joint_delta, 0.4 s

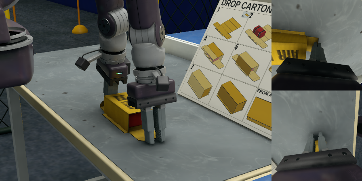R joints -8 33 48 91 -36 12 -44, 379 -173 14, -1 -12 -99, -100 4 0, 16. L joints -27 51 18 102 -42 20 65, 389 81 21, 1 25 -97, 4 97 25, 1. Torso joints 770. Base. Camera -74 -965 416, 44 84 -31, 88 -47 -3

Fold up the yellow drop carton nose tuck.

R497505494501507500496499 L500501499500502500498501 B500500500
